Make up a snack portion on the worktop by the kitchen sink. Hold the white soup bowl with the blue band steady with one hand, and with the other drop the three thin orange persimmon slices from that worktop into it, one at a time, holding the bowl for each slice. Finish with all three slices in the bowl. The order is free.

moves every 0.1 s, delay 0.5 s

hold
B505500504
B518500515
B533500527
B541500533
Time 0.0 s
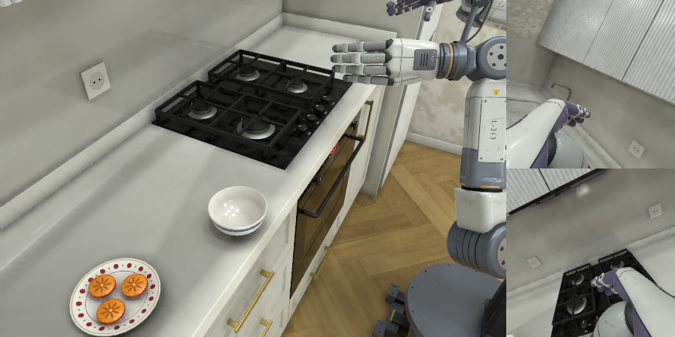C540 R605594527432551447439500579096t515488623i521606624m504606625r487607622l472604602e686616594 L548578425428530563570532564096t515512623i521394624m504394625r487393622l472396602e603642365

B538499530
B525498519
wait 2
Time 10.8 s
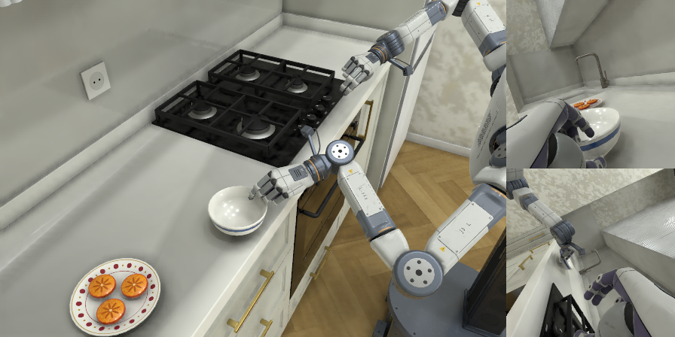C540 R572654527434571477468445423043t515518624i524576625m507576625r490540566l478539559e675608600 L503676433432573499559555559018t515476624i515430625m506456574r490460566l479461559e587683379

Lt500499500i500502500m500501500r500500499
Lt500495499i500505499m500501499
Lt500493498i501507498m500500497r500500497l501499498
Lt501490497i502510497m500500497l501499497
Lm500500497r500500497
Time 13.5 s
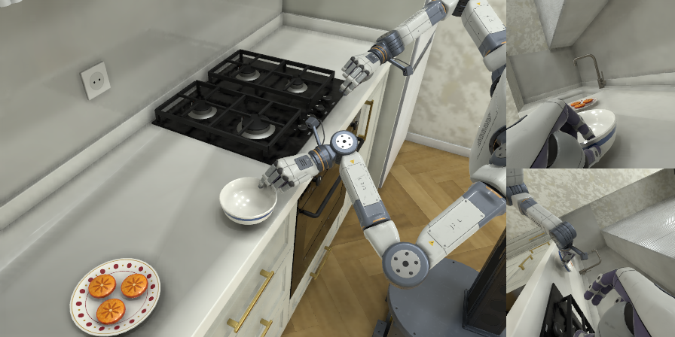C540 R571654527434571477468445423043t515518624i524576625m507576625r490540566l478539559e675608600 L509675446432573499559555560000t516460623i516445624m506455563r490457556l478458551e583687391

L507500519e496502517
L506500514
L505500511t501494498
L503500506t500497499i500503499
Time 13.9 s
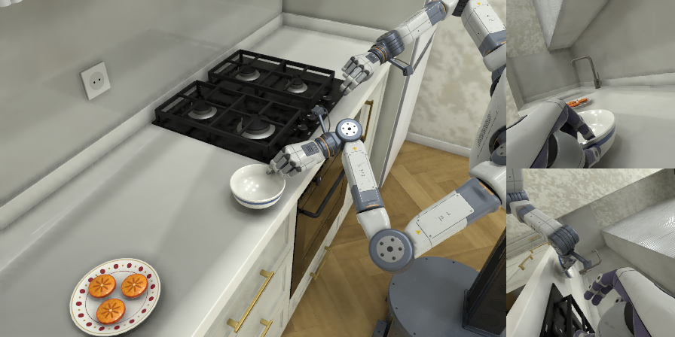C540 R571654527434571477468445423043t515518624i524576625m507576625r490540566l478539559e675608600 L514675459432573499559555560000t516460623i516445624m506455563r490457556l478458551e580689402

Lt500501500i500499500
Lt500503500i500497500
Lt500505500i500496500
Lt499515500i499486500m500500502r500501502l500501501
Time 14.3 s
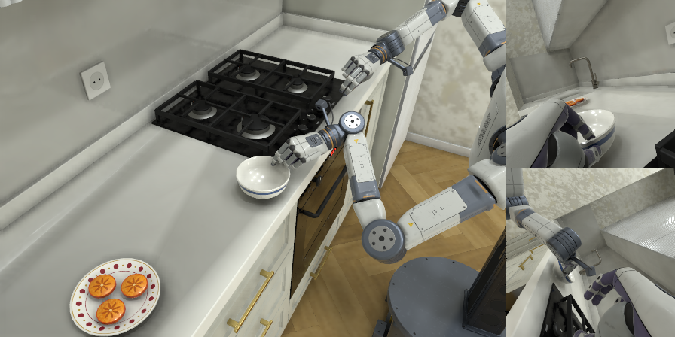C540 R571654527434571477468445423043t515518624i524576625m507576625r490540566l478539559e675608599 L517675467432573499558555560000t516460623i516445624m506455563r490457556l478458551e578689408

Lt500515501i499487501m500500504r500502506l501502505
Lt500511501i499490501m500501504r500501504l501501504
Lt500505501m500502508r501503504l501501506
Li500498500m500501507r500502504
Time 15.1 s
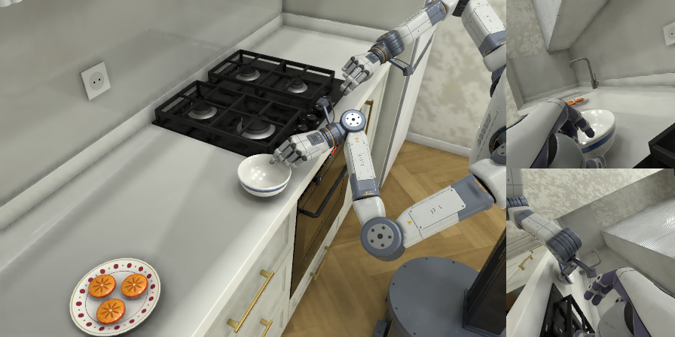C540 R571654527434571477468445423043t515518624i524576625m507576625r490540566l478539559e675608600 L517675468432573499559555559019t515477624i515429625m506456567r490458560l478460555e578689409

L502489503
L503480504t500503500r500499501
L503472503t500502500i500498500
L496469494502500499500t500513500i500487500
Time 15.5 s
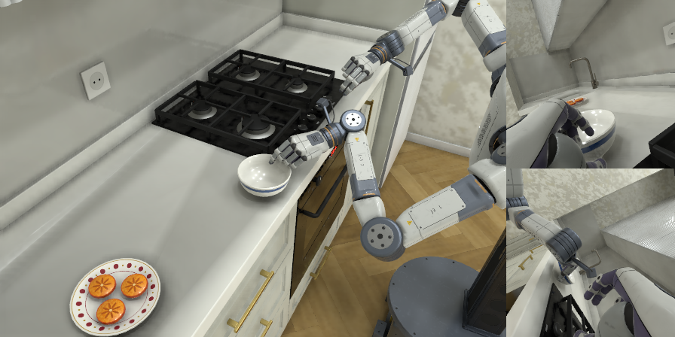C540 R571654527434571477468445423043t515518624i524576625m507576625r490540566l478539559e675608600 L517675468432573499559555559021t515478624i515428625m507457574r490460564l478461559e578690409

L485469482504500499500t500525500i500476500e492483492
L474475469506499498500t500526499i500477499e495485481
L467482461509499497500t500518498i500483498e499489476
L464489457511499495500e503494475
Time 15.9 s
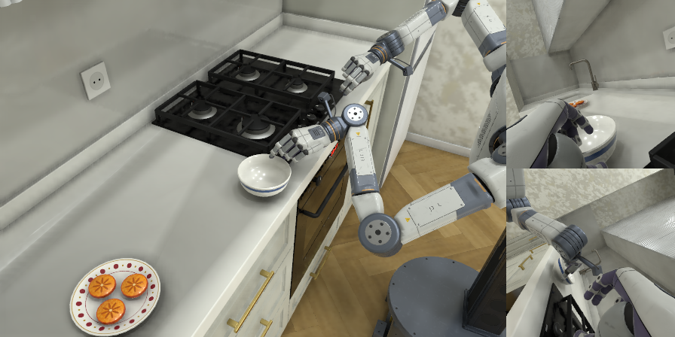C540 R571654527434571477468445423043t515518624i524576625m507576625r490540566l478539559e675608600 L518668469432573499559555559028t515483624i515424625m506457574r490460566l478461560e576687412

L463494457512499495500e504496477
L462497456513499495500e504496479
L462500456514498495500e504497482
L463502456515498495500e503496485
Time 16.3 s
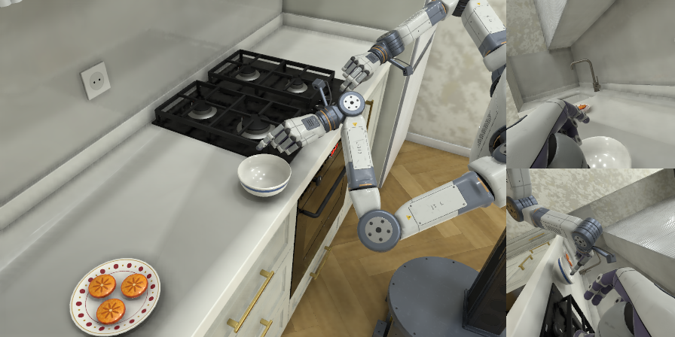C540 R571654527434571477468445423043t515518624i524576625m507576625r490540566l478539559e675608600 L507657456435576506560546565070t515511623i515396624m506457574r490460566l478461560e574681406

L462504456515498495500e502494487
L462505456515498495500
L463506456515498495500
L463509457515498495500
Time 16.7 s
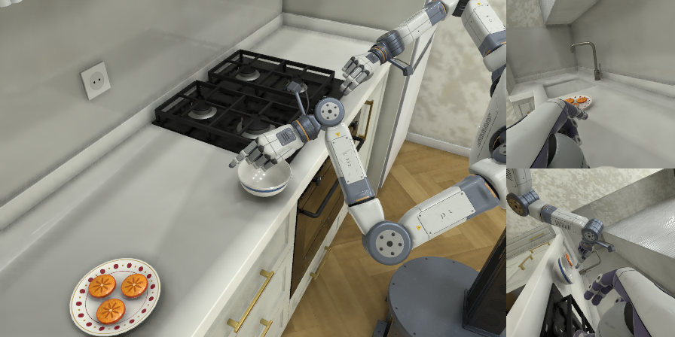C540 R572654527434571477468445423043t515518624i524576625m507576625r490540566l478539559e675608600 L492656438441578520562527574072t515512623i515394624m506457574r490460566l478461560e575679397

L463511458514498495500
L464513459513498496500
L465515460512499496500
L469517463510499496500
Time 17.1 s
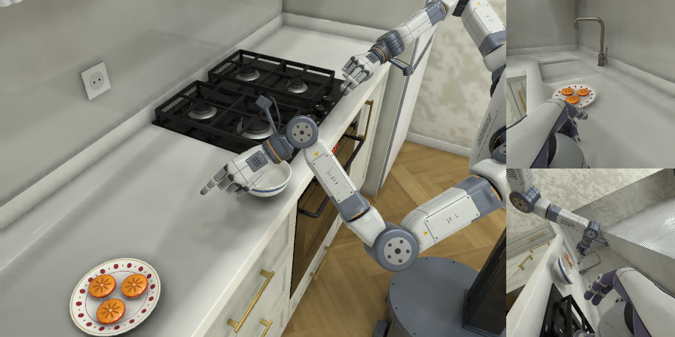C540 R571654527434571477468445423043t515518624i524576625m507576625r490540566l478539559e675608600 L476658421447577536561505579072t515512623i515394624m506457574r490460566l478461560e575676394

L473517469507499497500
L480516477505498498500
L485514483504498499500
L491510490
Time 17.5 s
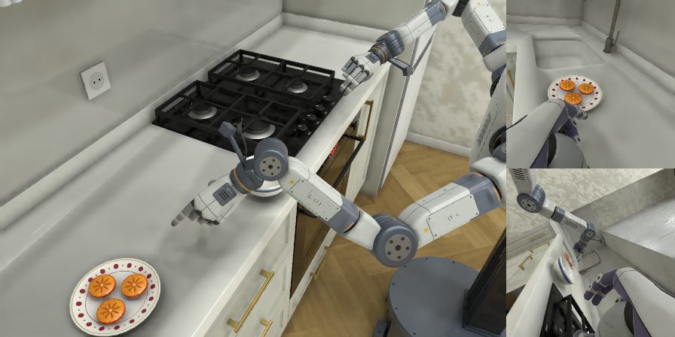C540 R571654527434571477468445423043t515518624i524576625m507576625r490540566l478539559e675608600 L461663404451572550560486579072t515512623i515394624m506457574r490460566l478461560e573669394

L496505496500500500500
hold
hold
hold
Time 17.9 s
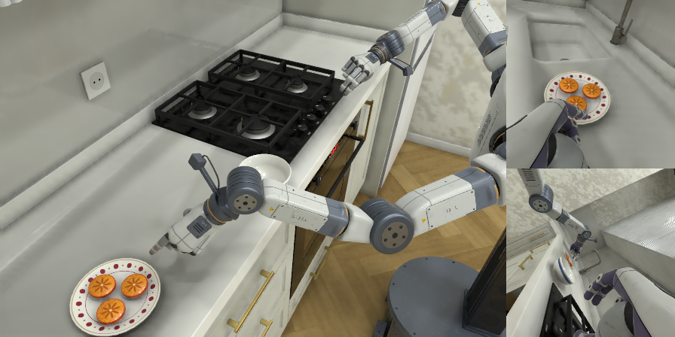C540 R571654527434571477468445423043t515518624i524576625m507576625r490540566l478539559e675608600 L454669396453569554558478578072t515512623i515394624m506457574r490460566l478461560e569661396

hold
hold
hold
hold
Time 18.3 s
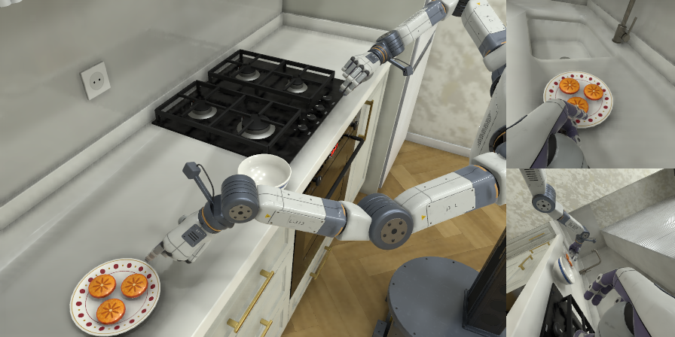C540 R572654527434571477468445423043t515518624i524576625m507576625r490540566l478539559e675608600 L453670395453569555558478578072t515512623i515394624m506457574r490460566l478461560e569660397

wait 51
L495505500
L490511500
L488516500
L490518500500500500500
L494517500
L497515500
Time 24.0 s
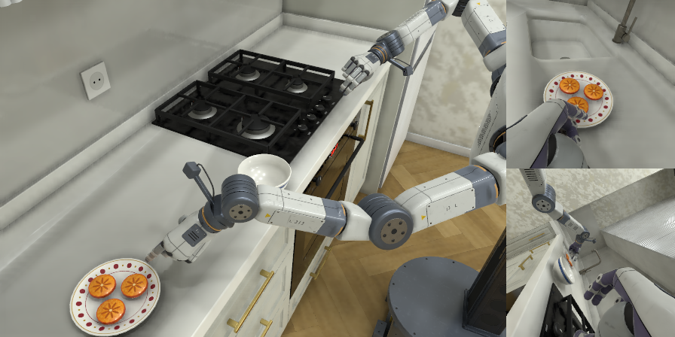C540 R572654527434571477468445423043t515518624i524576625m507576625r490540566l478539559e675608600 L452671395453569554558478578072t515512623i515394624m506457574r490460566l478461560e569659397

L499512499
L500508500
L502505501
L503504503500501499500
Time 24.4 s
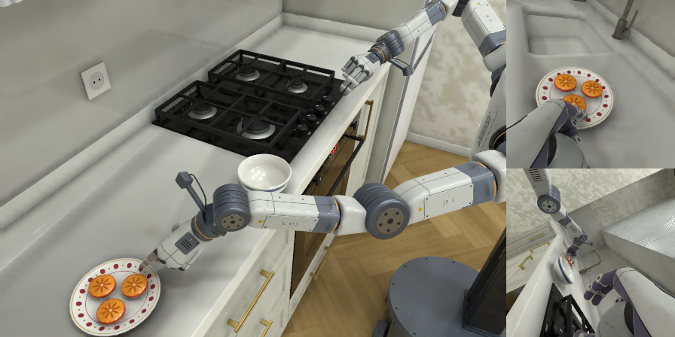C540 R571654527434571477468445423043t515518624i524576625m507576625r490540566l478539559e675608600 L449678395453569555559478578072t515512623i515394624m506457574r490460566l478461560e567655401

L506504505500502499500i498501500
L509503508501502499500
L512503511501503499500i497504501
L515503514501504499500i496507502
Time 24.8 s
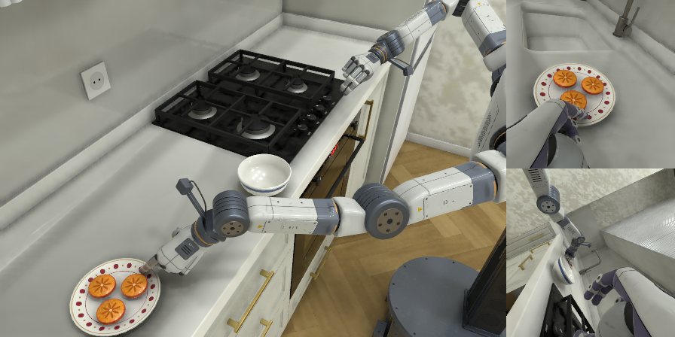C540 R572654527434571477468445423043t515518624i524576625m507576625r490540566l478539559e675608600 L449680395452569554559479578072t515512623i517393623m506457574r490460566l478461560e567657401

L519503516501505499500i496508503e511524488
L521503518501506498500i497509503e513522487
L525503521501507498500i497509503
L527504524501507498500i497508502
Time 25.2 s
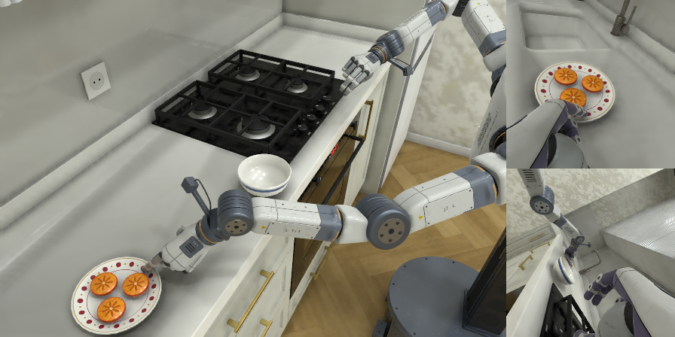C540 R572654527434571477468445423043t515518624i524576625m507576625r490540566l478539559e675608600 L452681397454569555561480577074t515512623i517389622m506457574r490460566l478461560e570664398

L528504524501507498500
L527503523501508499500i498501500
L526504523501508499500
L524504521501507498500
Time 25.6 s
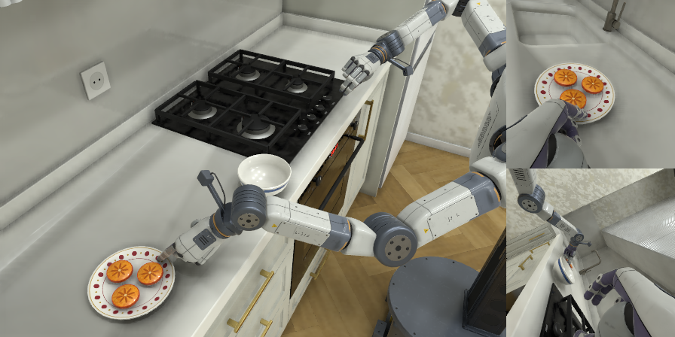C540 R572654527434571477468445423043t515518624i524576625m507576625r490540566l478539559e675608600 L462680406459569559567480571071t515512623i515397625m506457574r490460566l478461560e575674393

L521504519501506497500
R499500500 L518504517501505498500
R496500497 L515505514501504498500
R491500493 L512504511501504498500i498502500
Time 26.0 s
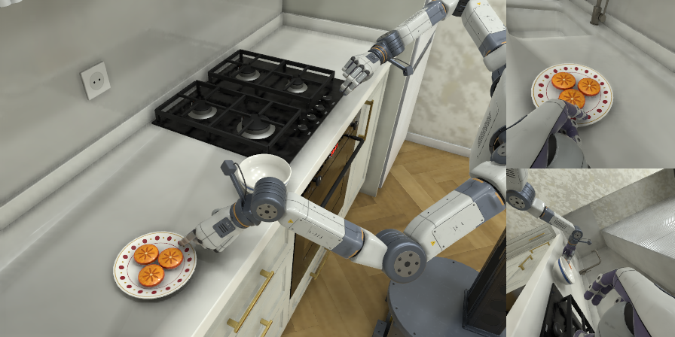C540 R572654527434571477468445423043t515518624i524576625m507576625r490540566l478539559e675608600 L473680415464569563574480564072t515512623i515394623m506457574r490460566l478461560e581682389

R487501490 L509504509
R484501488 L506504507501502498500
R480501485 L504498505i498507502
R476500482 L501492503i498508502
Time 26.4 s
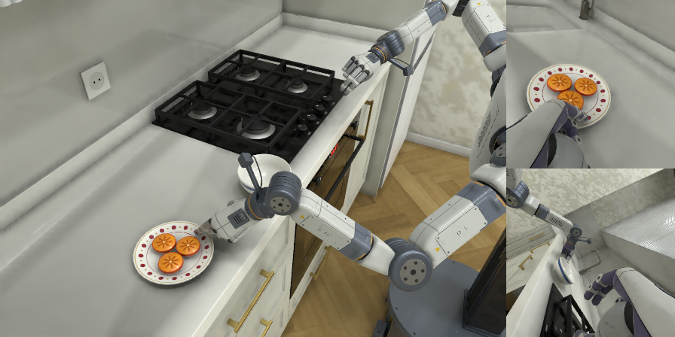C540 R571654526434571477468445423043t515518624i524576625m507576625r490540566l478539559e675608599 L480680421468569565578480560072t515512623i515394623m506457574r490460566l478461560e584686388

R474501480 L499488499500498499500
R474501479 L497487496499494499500i501500500
R474501479 L497489494498490499500i502496499
R474501479 L497492494498487500500i502495499
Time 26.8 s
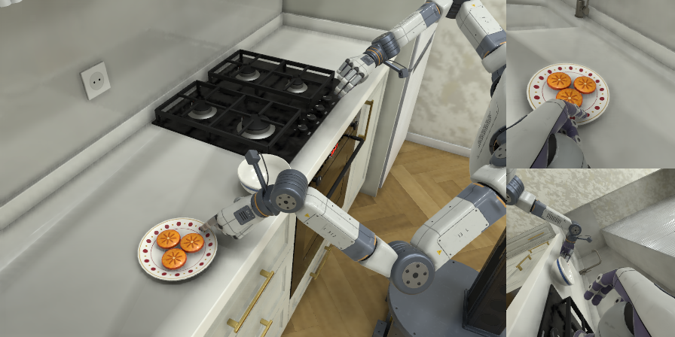C540 R565654521434572477468445423043t515518624i524576625m507576625r490540566l478539559e667610598 L482680423470569565579480558072t515512623i514394623m506457574r490460566l478461560e584687388

R473502479 L497496494497484500500
R473502479 L496497494497483500500
R473503479 L496497494497482500500
R474503480 L496498494497482500500
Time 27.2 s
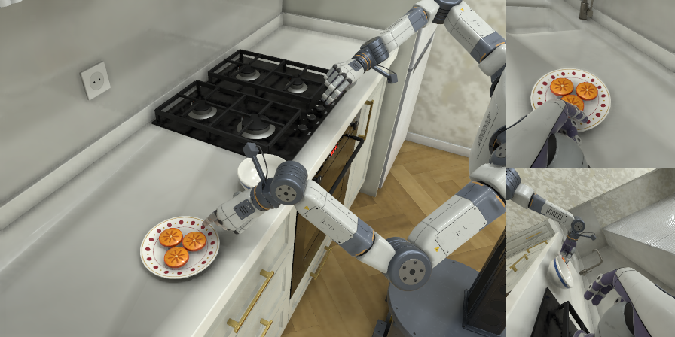C540 R554655513434572477468445423043t515518624i524576625m507576625r490540566l478539559e654612593 L481675421466571562574479564070t515512623i514398624m506457574r490460566l478461560e582684389

R474504480 L496498495497483500500e493494509
R473504479 L496499495497483500500e492493510
R474505479 L496499495496482500500e492493512
R474505479 L496500495496482500500t500495501i500510502
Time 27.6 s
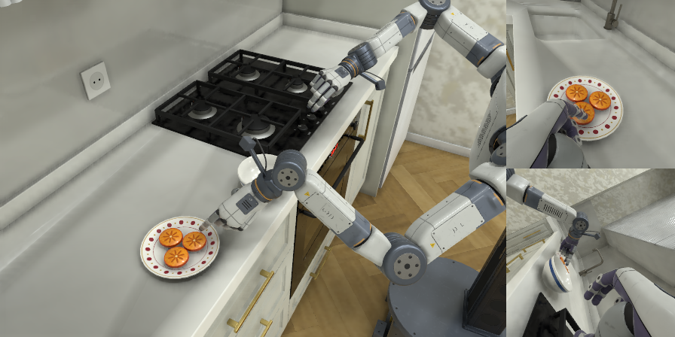C540 R543656504434572477468445423043t515518624i524576625m507576625r490540566l478539559e642614585 L479674418452573549556482581072t515512623i515394624m506457574r490460566l478461560e580684392

R475506481 L495499496497482500500t500488502i500511502
R476506482 L495500495497482500500t500486501i500510501
R479506484 L495500495497482500500t500494500i500506500
R483506486 L495500494497482500500t500497500i500504500
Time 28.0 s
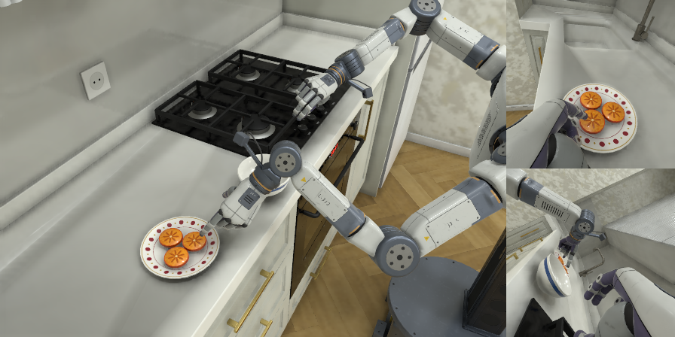C540 R532657495434572477468445423043t515518624i524576625m507576625r490540566l478539559e632615575 L477673415442575532534486593072t515512623i515394624m506457574r490460566l478461560e577681396

R487505490 L495500495497483499500t500498500i500504500
R490504493 L495499495496484500500t500492501i500508501m500500499r500500498l500500498
R495502497 L495499495497486500500t500498500i500502500m500500501r500501500l501500500
L495500495497487500500i500498500r500500501
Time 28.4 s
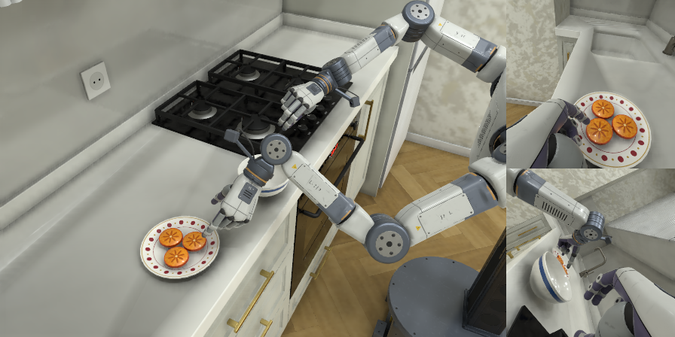C540 R522660488434572477468445423043t515518624i524576625m507576625r490540566l478539559e624616563 L475673412436576513509490599052t515499625i515407625m506457574r490460566l478461560e573678403

R500499500 L496501495498490500500r500500501l500500501
L497501497499493500500
L498500497499496500500
hold
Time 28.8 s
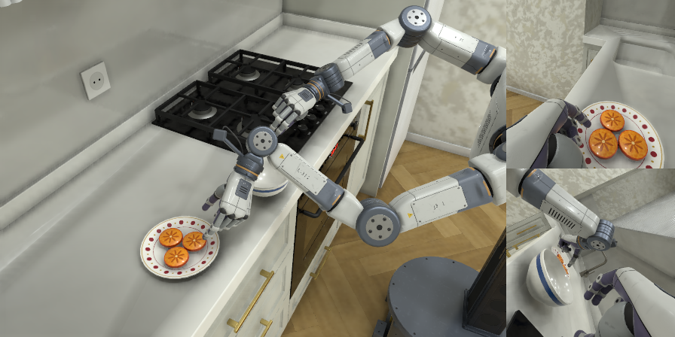C540 R517662484434572477468445423043t515518624i524576625m507576625r490540566l478539559e621617558 L472673409435576493484495599046t515495625i515413626m506457574r490460565l479461559e570673411

L500500500
hold
R500500499 L499501500
R499502492 L495502497500501498500
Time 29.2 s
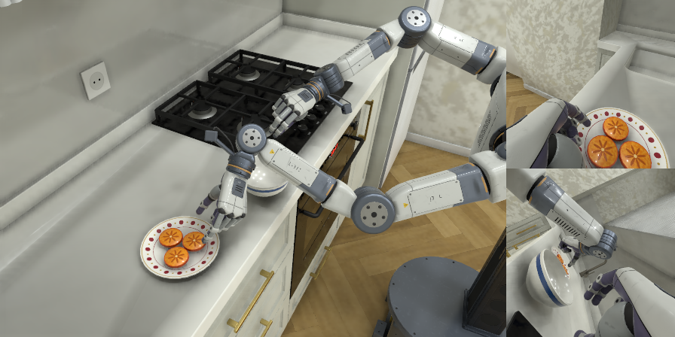C540 R517662484434571477468445423043t515518624i524576625m507576625r490540566l478539559e621618558 L471673407436576485475497597049t515497625i515410626m506457575r490460566l478461560e568669415

R499504484 L490505495501503495500
R498510479 L489508494501504494500
R497515477 L490511495501504494500
R497519479 L493513496500503495500
R497519483 L495514498
R497519487 L498513498500501499500
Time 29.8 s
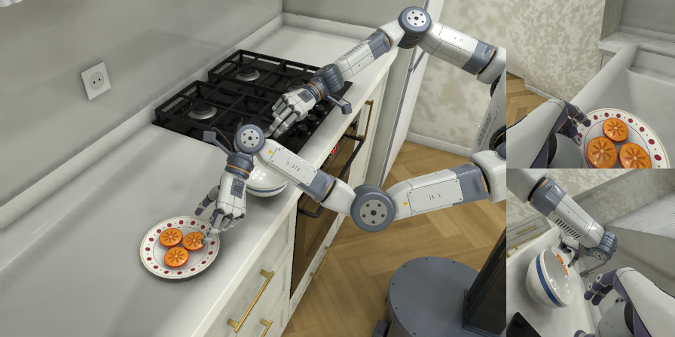C540 R517662481434571477468445423043t515518624i524576625m507576625r490540566l478539559e620619557 L469674406439578487476498597049t515497625i515410626m506457575r490460566l478461560e567667416

R497516491t500504500i500495500m500495500 L499511499
R498513493 L500508499
R499510496t500504500i500495500 L500505500
Rt500501500i500499500m499500500
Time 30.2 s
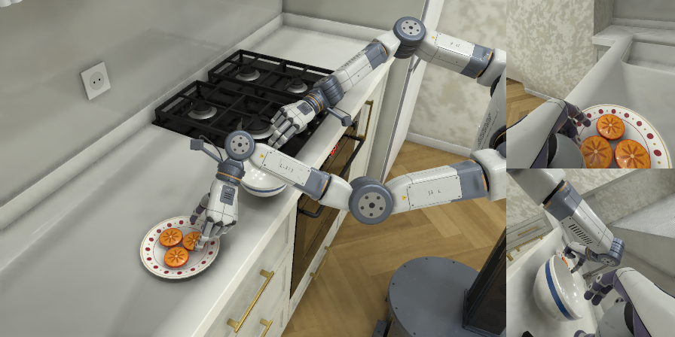C540 R516669472434572477468445423043t515518624i524576625m507576625r490540566l478539559e616628553 L466679405444582489480499598049t515497625i515410626m506457575r490460566l478461560e566664418

Rt500505500i500498500m500498500r500500499l500500499
R499500500t500500501i500499500m500499500r500500501l501500500 L500501500i499500500
Rt500504499i500497499m500497499r500500499l501500499 Lt499495500i499505500
Rt500508500i500490500m500491500r500500501l500500501 Lt499489500i499511500
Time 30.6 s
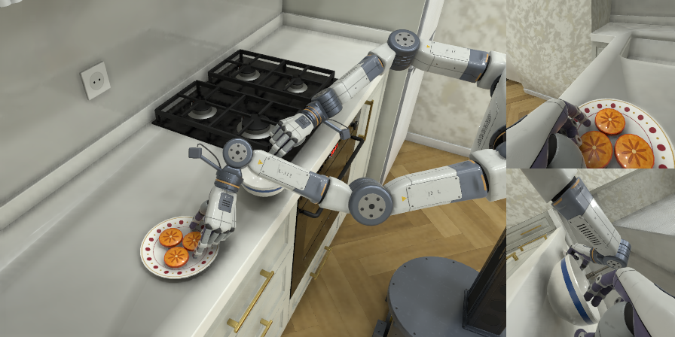C540 R515675469434571477468445423035t515522624i524571625m507571625r490540566l478539559e615634551 L466683404444582490481499598049t515497625i515409626m506457575r490460566l478461560e567665417

Rt500512500i500489500m500489500 Li500511500
Ri500491501m500490501 Lt500490500i500511500
Rt500503499i499499499m500499499r500500499 Lt500496500
Rt500503500i500498500m500498500r500500499 Lt500498500i500504500m500500499l501500499
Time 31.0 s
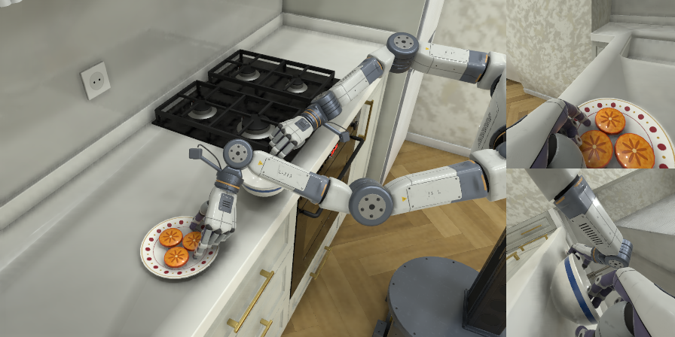C540 R515676469434571477468445423031t515524625i524570625m506570625r490540566l479539559e615635551 L466683404444582490481499598049t516497625i515409626m506457575r490460566l478461560e567665417

Rt500502499i500498499m500498499l501500499 Lt500494499i500508499m500500497r500500497l501500497
Rt501507498i500495499m500495499r500500498l501500498 Lt501491499i501511499
Rt501510497i499494498m499495498r500500497l501500497 Lm500500497r500500497
Rt500506498i499497499r500500497 Lt501488499i501513499m500500497r500500497l501500497
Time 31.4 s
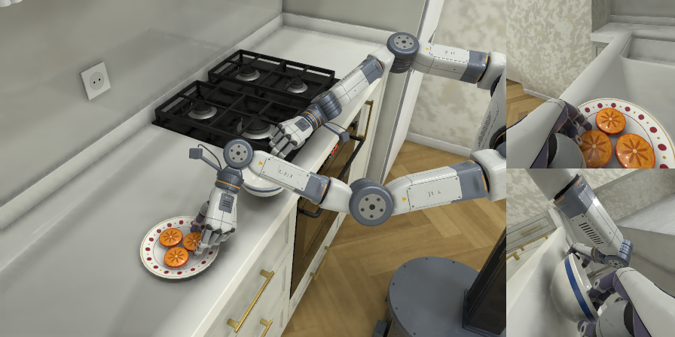C540 R515675469434571477468445423010t515535624i523559625m506560625r490540566l478539560e615635551 L466683404444582490481499598034t515487625i515419626m506457575r490460566l478461560e567665417

Rr500500497l501500497 Lm500500497
Rr500500497 Lt500488498m500500497r500500497
Ri500498500l500500498 Lm500500497r500500497l500500498
Rr500500497l500500498
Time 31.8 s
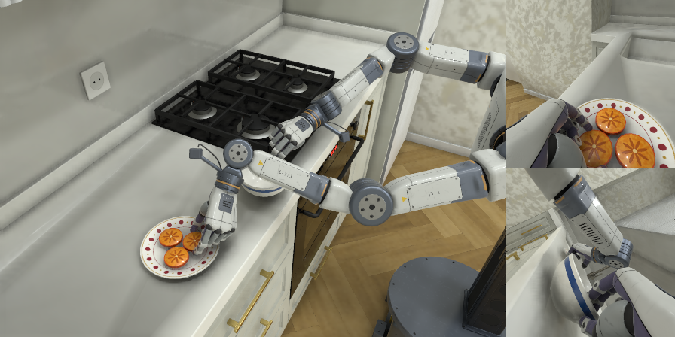C540 R515675469434571477468445423004t515538623i524555624m506558625r490540564l479539558e615635551 L466683404444582490481499598033t515486625i516420625m506457572r490460563l479461557e567665417

Rt501505498l500500498 Lm500500497r500499497l500500498
Rt501506498i499497499m500495498r500501497l500501498
Rl500501498
L499500500m500499498r499499499l500499499
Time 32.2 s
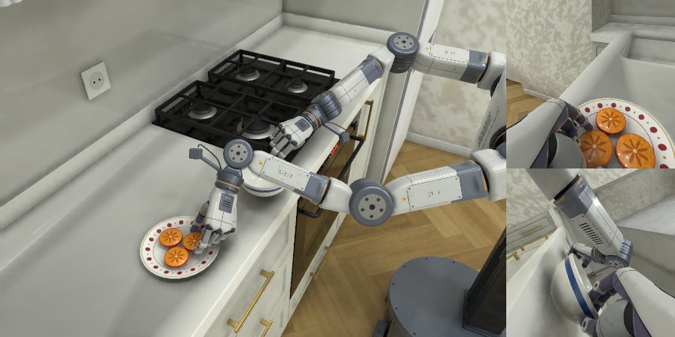C540 R515676469434571477468445423003t515538623i523555624m506558625r490540561l479539555e615635551 L466683404444582490481499598033t515486624i516420626m507457568r490460560l479461554e567665417

Rr499501499l500501499 L500495501
Rl500501499 L501488502
Ri500498499r499501499 L504480505500503502500t501488499m500499499r500498499l500499499
L507476508499508504500
L512478512499514506500e509522475
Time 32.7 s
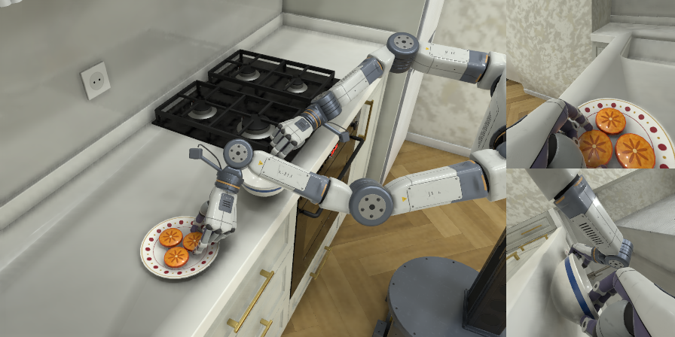C540 R515676469434571477468445423003t515538623i523555625m506558625r490541557l479541552e615635551 L466683404444582490481499598033t515486624i516420626m507456564r490459557l479460552e567665417

Rr500502499 L515481515499518507500
L518484518499521508500
L519486521500524508500
L519489521500526506500
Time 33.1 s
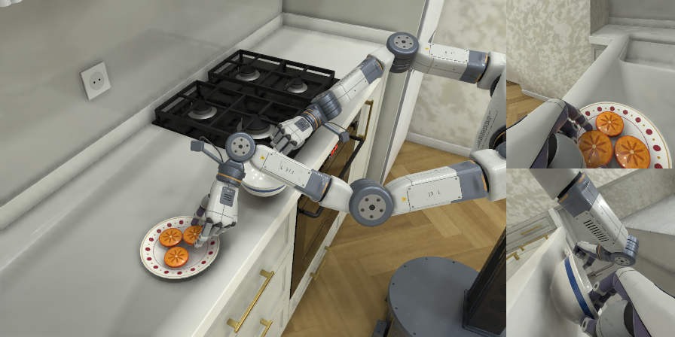C540 R515676469434571477468445423003t515538623i523554624m506558625r490542556l478542551e615635551 L468674407440580494488499599034t515486624i515420626m507455563r490457556l478459551e567667415

L518491520500526505500
L518493519501526504500e516512472
L517494519501527503500e515508473
L517494519501527502500e514505476
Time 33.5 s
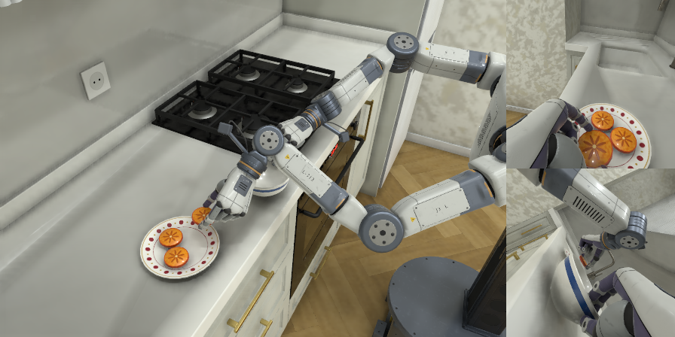C540 R515676469434571477468445423003t515538623i523554624m506558625r490543555l478542551e615635551 L474668415433574510515500599034t515486624i515420626m507455563r490457556l478459551e573678403

L516495519500527500500
L515496520499527499500
L515497520499526498500
L515498520498526497500
